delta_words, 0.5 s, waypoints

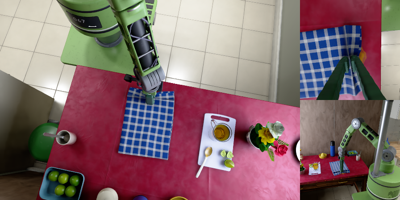R 0 960 237, 0 100 0, 13 0 99, 5. Camera 1735, 0 97 23, 100 0 0

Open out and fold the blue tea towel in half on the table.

R left 1 up 21 near 3 tipaway 0 open 1
